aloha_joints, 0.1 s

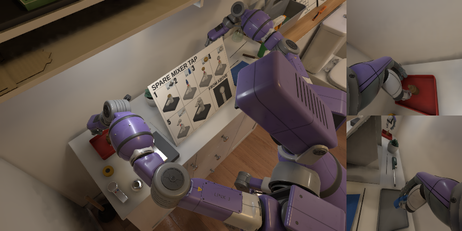R joints 121 71 -63 51 107 -86 -58, 546 -531 94, 0 0 -100, 77 64 0, 11, tips 15 34 124, 24 57 125, 6 61 126, -10 41 57. L joints 137 18 -100 52 73 -67 53, 760 139 92, 0 0 -100, -97 -24 0, 38, tips 15 -20 124, 23 -73 125, 6 -73 125, -10 -41 66. Torso joints 256. Camera 308 401 825, 27 -51 -82, -89 -45 -2
[2.396, 0.312, -1.742, 0.905, 1.274, -1.166, 0.923, 0.40, 0.015, -0.020, 0.124, 0.023, -0.073, 0.125, 0.006, -0.073, 0.125, -0.010, -0.041, 0.066, 2.107, 1.232, -1.107, 0.891, 1.866, -1.496, -1.019, 0.11, 0.015, 0.034, 0.124, 0.024, 0.057, 0.125, 0.006, 0.061, 0.126, -0.010, 0.041, 0.057, 0.256]

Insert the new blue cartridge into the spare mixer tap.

[2.434, 0.342, -1.708, 0.909, 1.298, -1.199, 0.852, 0.40, 0.015, -0.021, 0.124, 0.023, -0.073, 0.125, 0.006, -0.074, 0.125, -0.010, -0.041, 0.065, 2.114, 1.397, -1.083, 1.167, 1.872, -1.482, -0.804, 0.00, 0.017, 0.048, 0.120, 0.022, 0.050, 0.122, 0.006, 0.051, 0.121, -0.010, 0.042, 0.056, 0.256]
